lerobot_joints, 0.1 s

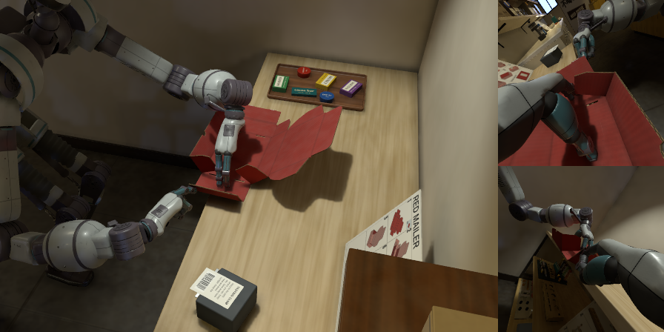R joints 40 35 8 103 102 -71 -61, 674 -290 797, 29 56 -77, 34 69 63, 0, tips 44 96 117, 40 132 151, 8 50 80. L joints 83 16 -41 92 67 -86 -33, 746 -80 820, 2 -3 -100, -11 99 -3, 119, tips 21 15 152, 30 -132 153, 6 -130 154. Torso joints 332. Base. Camera 1090 -1298 1979, -16 72 -67, 97 23 2
{"right_j1.pos": 40.4, "right_j2.pos": 35.3, "right_j3.pos": 8.0, "right_j4.pos": 103.0, "right_j5.pos": 102.1, "right_j6.pos": -70.6, "right_j7.pos": -60.8, "right_grip.pos": 0, "right_thumb_x.pos": 44.4, "right_thumb_y.pos": 95.8, "right_thumb_z.pos": 117.2, "right_index_x.pos": 39.5, "right_index_y.pos": 132.5, "right_index_z.pos": 150.7, "right_middle_x.pos": 7.5, "right_middle_y.pos": 50.3, "right_middle_z.pos": 79.8, "left_j1.pos": 82.6, "left_j2.pos": 15.7, "left_j3.pos": -41.0, "left_j4.pos": 91.9, "left_j5.pos": 67.5, "left_j6.pos": -85.6, "left_j7.pos": -32.8, "left_grip.pos": 100, "left_thumb_x.pos": 20.9, "left_thumb_y.pos": 14.6, "left_thumb_z.pos": 151.5, "left_index_x.pos": 30.2, "left_index_y.pos": -131.7, "left_index_z.pos": 152.9, "left_middle_x.pos": 5.8, "left_middle_y.pos": -130.3, "left_middle_z.pos": 154.1, "t1.pos": 332.0, "forward.pos": 0.0, "left.pos": 0.0, "turn_left.pos": 0.0}

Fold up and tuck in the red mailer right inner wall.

{"right_j1.pos": 47.1, "right_j2.pos": 40.5, "right_j3.pos": 0.5, "right_j4.pos": 106.6, "right_j5.pos": 95.4, "right_j6.pos": -72.5, "right_j7.pos": -49.8, "right_grip.pos": 0, "right_thumb_x.pos": 44.3, "right_thumb_y.pos": 95.9, "right_thumb_z.pos": 117.0, "right_index_x.pos": 40.0, "right_index_y.pos": 137.0, "right_index_z.pos": 149.7, "right_middle_x.pos": 7.5, "right_middle_y.pos": 50.0, "right_middle_z.pos": 80.3, "left_j1.pos": 82.7, "left_j2.pos": 15.4, "left_j3.pos": -42.1, "left_j4.pos": 90.5, "left_j5.pos": 66.9, "left_j6.pos": -86.3, "left_j7.pos": -32.9, "left_grip.pos": 100, "left_thumb_x.pos": 21.6, "left_thumb_y.pos": 13.2, "left_thumb_z.pos": 151.9, "left_index_x.pos": 29.6, "left_index_y.pos": -130.2, "left_index_z.pos": 153.0, "left_middle_x.pos": 5.1, "left_middle_y.pos": -129.8, "left_middle_z.pos": 155.9, "t1.pos": 331.4, "forward.pos": 0.0, "left.pos": 0.0, "turn_left.pos": 0.0}
